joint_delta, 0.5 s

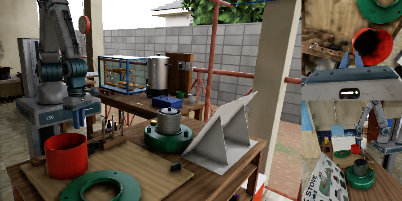R joints 15 20 8 134 -6 27 -23, 411 -44 965, -1 0 -100, 38 -93 0, 18. Torso joints 591. Camera 1156 -418 1279, -67 70 -26, 72 69 2

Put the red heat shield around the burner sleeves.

R501512493507492476499500
